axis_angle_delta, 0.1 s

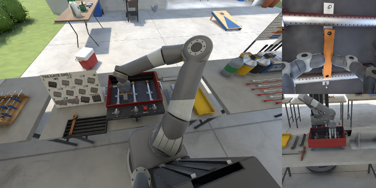R 501 142 104, 15 0 -99, 98 -14 15, 10, tips 0 -19 158, 30 95 176, 0 14 160, -30 94 176. Base. Head -15 55. Camera 10 138 774, 55 -15 -82, -26 -97 0

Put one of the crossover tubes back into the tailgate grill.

position: 0.0 0.0 -0.4; rotation: 0.15 -0.76 0.63 0.1; gripper: 0.0; thumb: 0.0 0.5 -0.3; index: 0.0 0.1 0.0; middle: 0.0 -1.2 -0.7; ring: 0.0 0.0 0.0
base: 0.0 0.0 0.0
head: -0.2 0.0
